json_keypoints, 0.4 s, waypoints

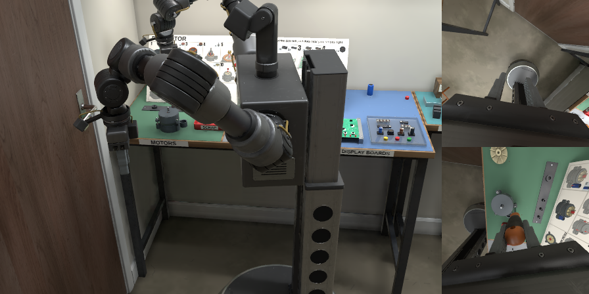R 391 -501 220, 0 0 -100, 17 -99 0, 31. L 428 281 302, 0 0 -100, 13 -99 0, 39. Base. Camera 165 1321 962, 2 -86 -51, -100 1 -4
{"right": {"points": [391.2, -501.0, 340.3, 386.4, -476.3, 220.2, 395.0, -526.7, 220.4]}, "left": {"points": [427.7, 281.1, 422.4, 431.3, 251.3, 302.5, 423.9, 309.9, 302.3]}, "base": [0.0, 0.0, 0.000]}

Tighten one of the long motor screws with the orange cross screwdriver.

{"right": {"points": [391.8, -500.9, 352.6, 381.5, -482.4, 232.7, 401.9, -518.7, 232.6]}, "left": {"points": [427.9, 279.4, 422.5, 432.2, 250.7, 302.4, 424.1, 309.3, 302.6]}, "base": [0.0, 0.1, 0.000]}
